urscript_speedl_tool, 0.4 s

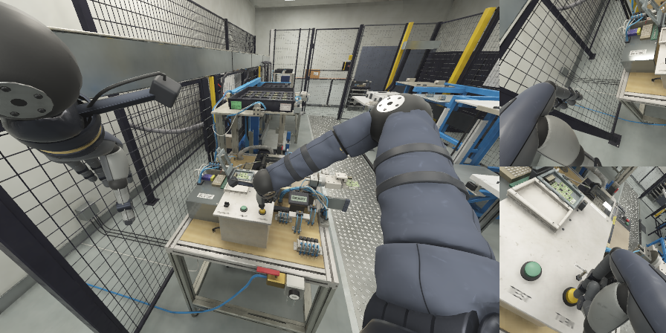R 50 487 516, 0 100 1, 19 -1 98, 0, tips 21 44 80, 17 48 125, 6 44 74, -10 40 66, -22 38 60. L -210 198 240, 0 100 0, 54 0 -84, 96, tips 15 12 123, 21 -106 124, 4 -106 125, -13 -107 122, -28 -104 102. Camera 1377, 0 51 86, 100 0 0

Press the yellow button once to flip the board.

speedl(in_tool([-0.002, 0.001, 0.022, 0.00, 0.00, 0.00]), a=5) # right
rq_move(255) # right
set_thumb([0.000, 0.000, 0.000]) # right
set_index([0.000, 0.000, 0.000]) # right
set_middle([0.000, 0.000, 0.000]) # right
set_ring([0.000, 0.000, 0.000]) # right
set_little([0.000, 0.000, 0.000]) # right
speedl(in_tool([0.000, 0.000, 0.000, 0.00, 0.00, 0.00]), a=5) # left
rq_move(0) # left
set_thumb([0.000, 0.000, 0.000]) # left
set_index([0.000, 0.000, 0.000]) # left
set_middle([0.000, 0.000, 0.000]) # left
set_ring([0.000, 0.000, 0.000]) # left
set_little([0.000, 0.000, 0.000]) # left
